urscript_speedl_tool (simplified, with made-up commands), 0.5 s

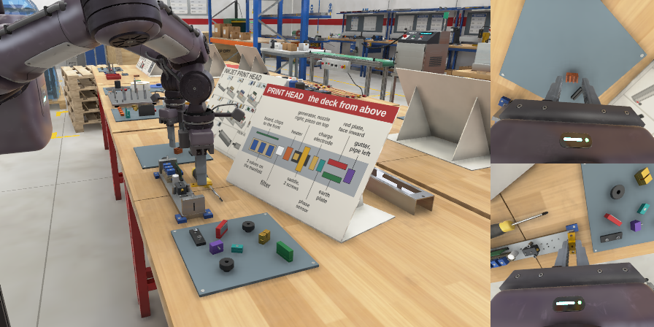R -101 333 828, 0 100 0, 23 0 -97, 13. L -231 384 1282, 0 100 0, 59 0 81, 38. Base. Camera 1329, 0 34 94, 100 0 0

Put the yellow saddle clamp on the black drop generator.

right: speedl(in_tool([-0.064, -0.211, 0.032, -0.01, 0.01, -0.25]), a=5)
right: rq_move(255)
left: speedl(in_tool([0.002, 0.001, 0.001, 0.00, 0.00, 0.00]), a=5)
left: rq_move(167)
set_base([0.000, 0.000, 0.000])
